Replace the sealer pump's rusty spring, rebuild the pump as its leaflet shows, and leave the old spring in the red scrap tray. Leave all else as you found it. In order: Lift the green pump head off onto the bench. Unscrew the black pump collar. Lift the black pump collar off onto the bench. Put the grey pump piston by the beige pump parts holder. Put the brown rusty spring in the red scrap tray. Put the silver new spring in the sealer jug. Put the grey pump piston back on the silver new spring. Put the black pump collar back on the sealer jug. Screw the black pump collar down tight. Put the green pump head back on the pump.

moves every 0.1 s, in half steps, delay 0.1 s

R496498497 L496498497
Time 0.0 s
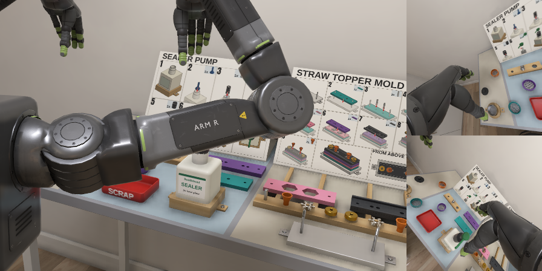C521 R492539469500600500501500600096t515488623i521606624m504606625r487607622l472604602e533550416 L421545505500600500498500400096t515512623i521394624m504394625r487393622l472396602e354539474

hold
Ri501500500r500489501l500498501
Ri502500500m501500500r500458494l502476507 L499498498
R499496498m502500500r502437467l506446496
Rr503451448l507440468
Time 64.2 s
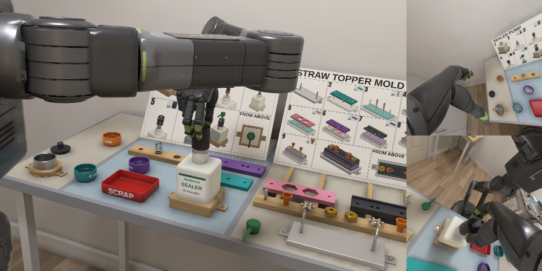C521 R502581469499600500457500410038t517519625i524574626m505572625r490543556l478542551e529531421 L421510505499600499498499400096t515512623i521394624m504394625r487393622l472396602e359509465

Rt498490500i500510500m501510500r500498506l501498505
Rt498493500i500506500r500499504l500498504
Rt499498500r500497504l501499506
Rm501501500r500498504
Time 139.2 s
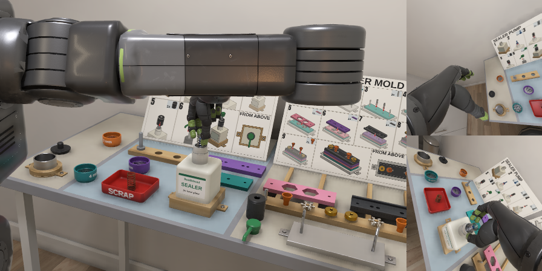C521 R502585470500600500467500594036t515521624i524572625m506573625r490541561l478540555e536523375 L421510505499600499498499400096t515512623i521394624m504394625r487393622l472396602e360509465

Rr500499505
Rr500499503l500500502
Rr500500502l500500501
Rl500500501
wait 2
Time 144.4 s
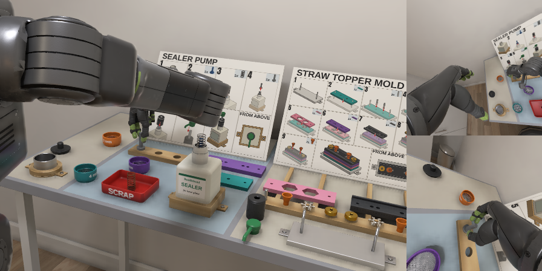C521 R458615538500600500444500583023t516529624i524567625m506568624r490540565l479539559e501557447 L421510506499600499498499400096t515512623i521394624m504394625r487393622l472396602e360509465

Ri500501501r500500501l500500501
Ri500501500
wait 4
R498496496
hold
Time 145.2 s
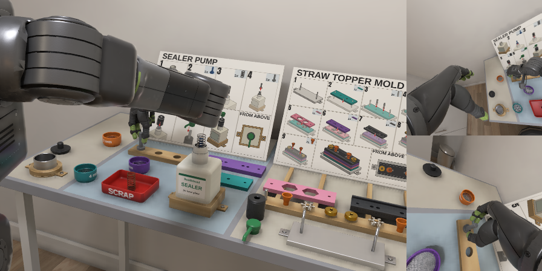C521 R458615538500600500444500583028t515525624i524568625m506568625r490540566l478539560e501557447 L421510505499600499498499400096t515512623i521394624m504394625r487393622l472396602e360509465

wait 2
Rt500504500i500496500m500496500
hold
Ri500495500m500496500
Rt500503500i500495500m500496500
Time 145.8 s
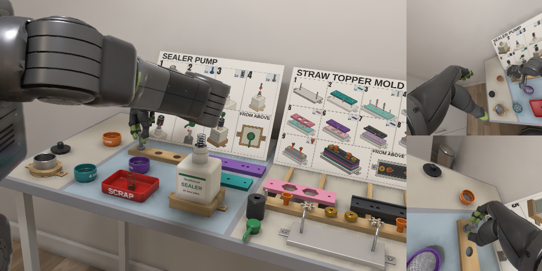C521 R458615538500600500444500583021t515528624i524565625m506565625r490540566l478539560e501557447 L421510505499600499498499400096t515512623i521394624m504394625r487393622l472396602e360509465

Rt500503500i500495500m500496500
Rt500503500i500495500m500496500
Rt500503500i500495500m500496500
Rt500503500i500495500m500496500
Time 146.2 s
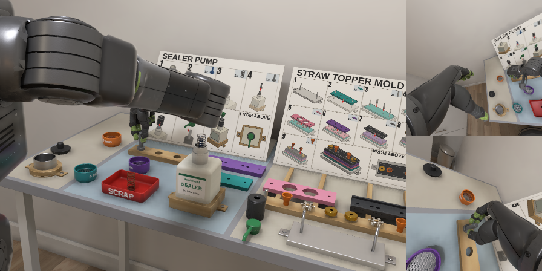C521 R458615538500600500444500583012t515532624i524559625m506560625r490540566l478539560e501557447 L421510505499600499498499400096t515512623i521394624m504394625r487393622l472396602e360509465

Rt500503500i500495500m500496500
Rt499503500i500495500m500496500
Rt499504500i500495500m500496500
Rt500502499i499498499m500499499
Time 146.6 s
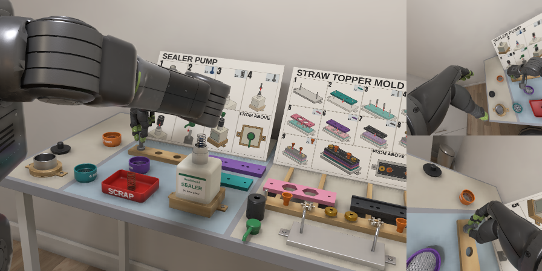C521 R458615538500600500444500583005t515534624i524553626m506556625r490540566l478539560e501557447 L421510505499600499498499400096t515512623i521394624m504394625r487393622l472396602e360509465

Rt501507498i499497498m500497498r500500498l500500499
Rt502513496i498495497m500495497r500500497l501500497
Rt502514495r500500497
Rt501513496i498493498m500493497r500500497l501501497
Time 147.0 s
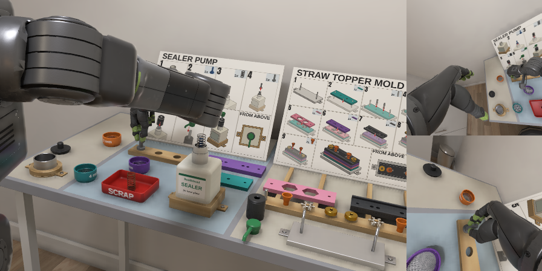C521 R458615538500600500444500583003t515536624i524553625m506555625r490540564l479539558e501557447 L421510505499600499498499400096t515512623i521394624m504394625r487393622l472396602e360509465

Rr500500497
Ri498492497r500500497l500500498
Rr500500497l500500498
hold
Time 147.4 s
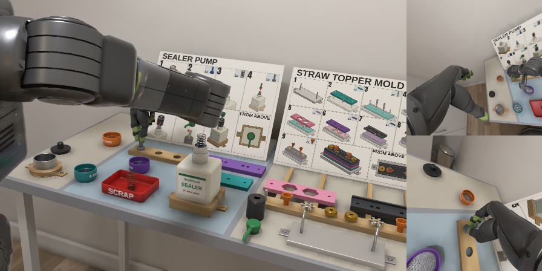C521 R458615538500600500444500583002t515536624i524552625m507555625r490540560l479540555e501557447 L421510505499600499498499400096t515512623i521394624m504394625r487393622l472396602e360509465

Ri499494498m499493497r500501497l500501498
hold
hold
R499494498r499501499l500501498
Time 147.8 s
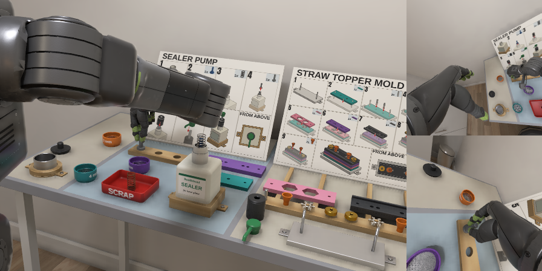C521 R458615538500600500444500583002t516536624i524552626m506555625r490541557l479541552e501557447 L421510505499600499498499400096t515512623i521394624m504394625r487393622l472396602e360509465

R499490498
R499484498
R496484497r500502499
R499484498
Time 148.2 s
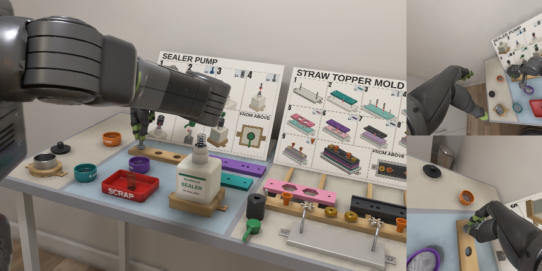C521 R458613538500600500444500583002t516536624i524552626m506555625r490542556l478542551e501556447 L421510505499600499498499400096t515512623i521394624m504394625r487393622l472396602e360509465

R499484498
R499482498
R496486497
hold
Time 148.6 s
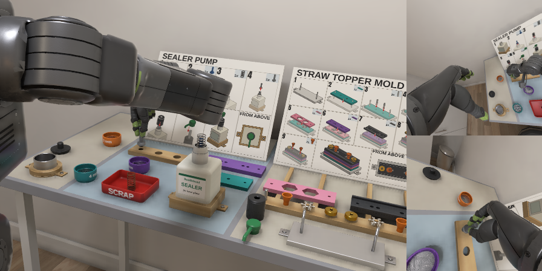C521 R459610538500600500444500583002t516536624i524552626m506555625r490543556l478542551e502555447 L421510505499600499498499400096t515512623i521394624m504394625r487393622l472396602e360509465

hold
hold
R498476496
R501456493
R504442491
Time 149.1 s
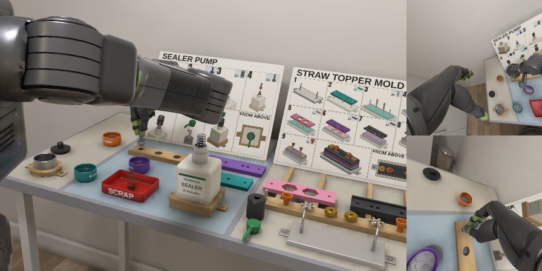C521 R458608538500600500444500583002t516536624i524552626m506555625r490543556l478542551e503553447 L421510506499600499498499400096t515512623i521394624m504394625r487393622l472396602e360509465

R505444488
R508444485
R511442478
R518442470e534472482
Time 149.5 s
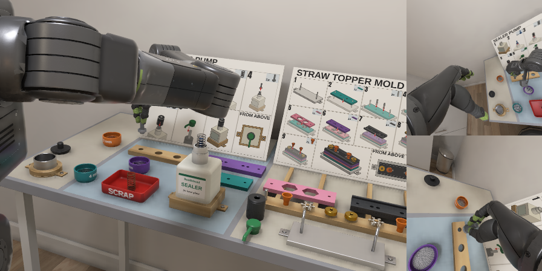C521 R460597535501600500444500583002t516536624i524552626m506555625r490543556l478542551e507549445 L421510505499600499498499400096t515512623i521394624m504394625r487393622l472396602e360509465

R521442462
R529440451
R534438444
R539442437
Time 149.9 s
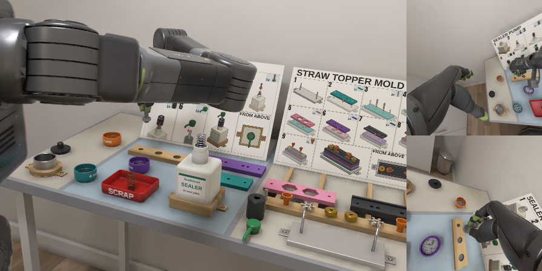C521 R465586528501600501444500583002t516536624i524552626m506555625r490543556l478542551e516544438 L421510505499600499498499400096t515512623i521394624m504394625r487393622l472396602e360509465

R541446431
R543450428
R545454427
R541462428
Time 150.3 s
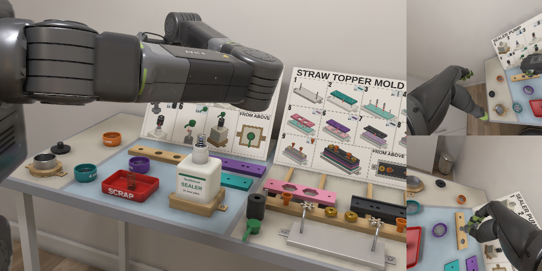C521 R474575514501600501444500583002t516536624i524552626m506555625r490543556l478542551e526540425 L421510505499600499498499400096t515512623i521394624m504394625r487393622l472396602e360509465

R541468428
R541472428
R543472428
R543474428
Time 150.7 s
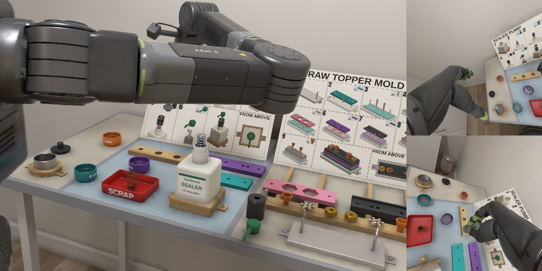C521 R483569500501600501444500583002t516537624i524552626m506555625r490543556l478542551e533536411 L421510505499600499498499400096t515512623i521394624m504394625r487393622l472396602e360509465

R544478429
R543482432
R540484434
R537486438
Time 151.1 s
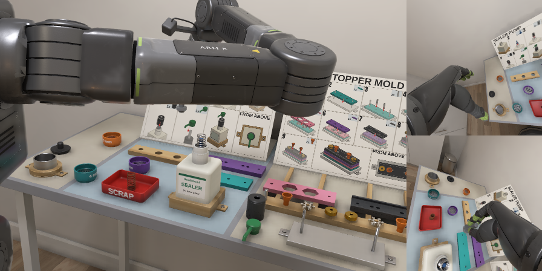C521 R492566486501600501444500583002t516537624i524552626m506555625r490543556l478542551e536530395 L421510505499600499498499400096t515512623i521394624m504394625r487393622l472396602e360510465

R533492442
R529502448
R527512452498500501500
R525522457
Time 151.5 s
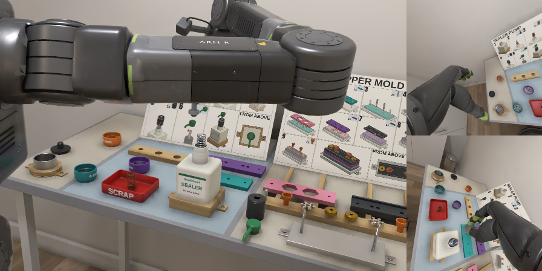C521 R499565475501600500444500583002t516537624i524552625m506555625r490543556l478542551e537525382 L421510505499600499498499400096t515512623i521394624m504394625r487393622l472396602e360510465

R521524462
R510516477
hold
hold
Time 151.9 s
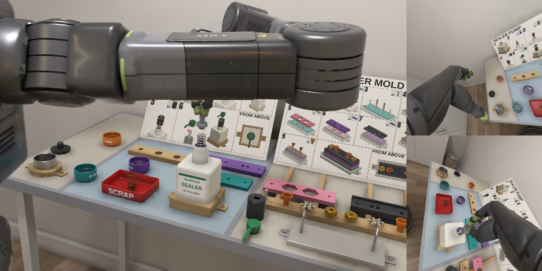C521 R503569469500600500444500583002t516537624i524552625m506555625r490543556l478542551e536523375 L421510505499600499498499400096t515512623i521394624m504394625r487393622l472396602e360510465

hold
hold
hold
R498498501
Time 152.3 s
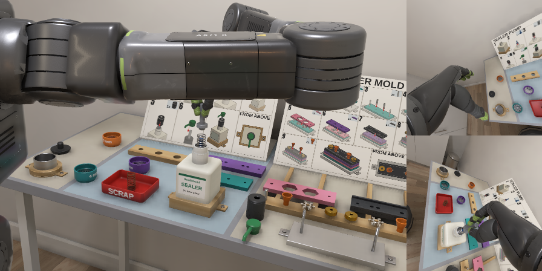C521 R502569469500600500444500583002t516537624i524552625m506555625r490543556l478542551e536523375 L421510505499600499498499400096t515512623i521394624m504394625r487393622l472396602e360510465

hold
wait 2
R497500499
R497502499501500502500
R497502499502500504500
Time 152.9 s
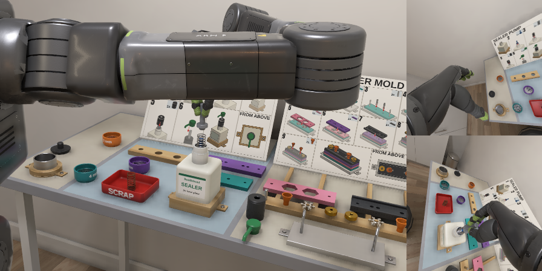C521 R502570469500600500444500583002t516537624i524552625m506555625r490543556l478542551e536523376 L421510505499600499498499400096t515512623i521394624m504394625r487393622l472396602e360510465

R499502498503500505500
R499502498t502512496m499492496
R497504499
R496504500
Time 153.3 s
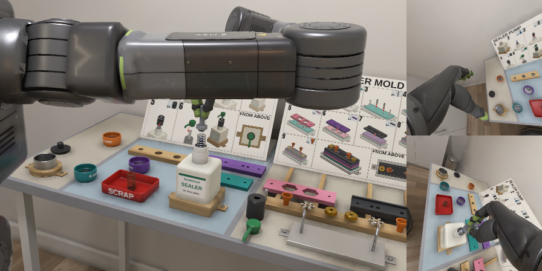C521 R503571469497600501444498583001t516537624i524552625m506555625r490543556l478542551e536522375 L421510505499600499498499400096t515512623i521394624m504394625r487393622l472396602e360510465

R496506500
R497504499
R497504499
R497504499
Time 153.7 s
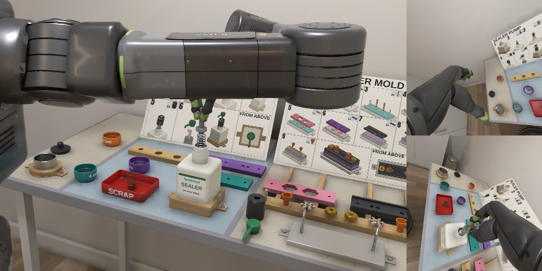C521 R502572469497600501444498583001t517537624i524552625m505554625r490543556l478542551e536522375 L421510505499600499498499400096t515512623i521394624m504394625r487393622l472396602e360510465

R497504499
R497502499
R497502499t499511496i498494497m500494497
R499504498
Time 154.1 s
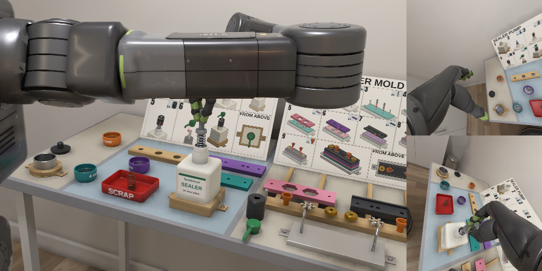C521 R502573469497600501444498583001t517537624i524552625m505554625r490543556l478542551e536522375 L421510505499600499498499400096t515512623i521394624m504394625r487393622l472396602e360510465

R499504498
R499504498
R497504499
R497506499
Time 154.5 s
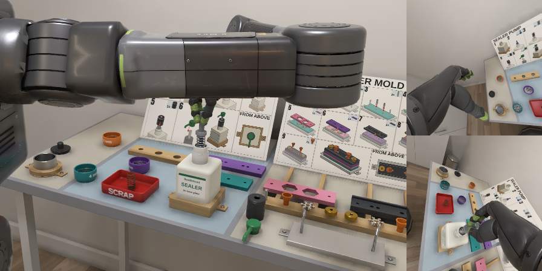C521 R502574469497600501444497583001t516537624i524551625m505554625r490543556l478542551e536522375 L421510505499600499498499400096t515512623i521394624m504394625r487393622l472396602e360510465

R497498499
hold
hold
hold
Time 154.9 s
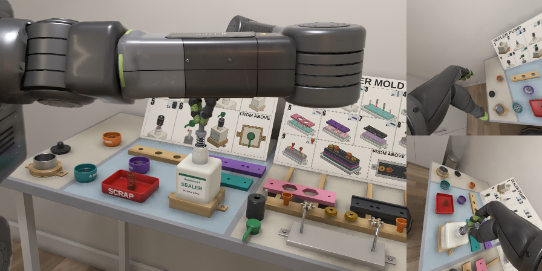C521 R502574469497600501444497583001t516537624i524551625m505554625r490543556l478542551e536522375 L421510505499600499498499400096t515512623i521394624m504394625r487393622l472396602e360510465

hold
hold
hold
R497498499t499508497i499496498m500495497
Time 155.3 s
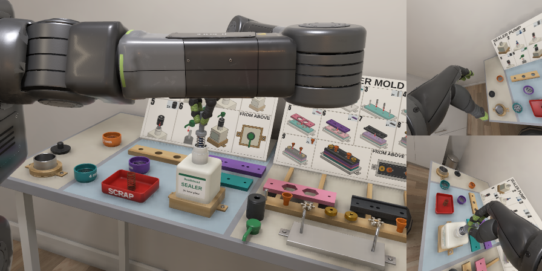C521 R502574469497600501444497583001t516537624i524551625m505554625r490543556l478542551e536522375 L421510505499600499498499400096t515512623i521394624m504394625r487393622l472396602e360510465

Rt500503499i500499499m500498499
Rt500499500i500501500m500501500
Rt500499500i500501500m500501500
Rt500498500i500502500m500502500
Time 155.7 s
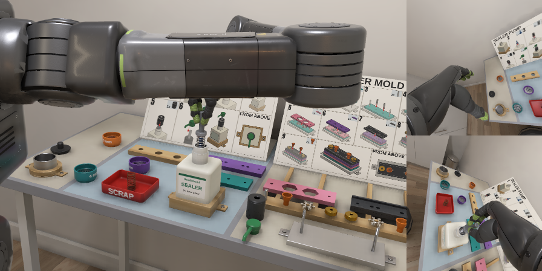C521 R502574469497600501444498583003t516536624i525552625m505556625r490543556l478542551e536522375 L421510505499600499498499400096t515512623i521394624m504394625r487393622l472396602e360510465

Rt500498500i500502500m500502500
Rt500494500i501507500m500507500r500499501l500499501
Rt499489500i500516500m500513500r500499502
Ri500514500m501510500r500498506l500499504
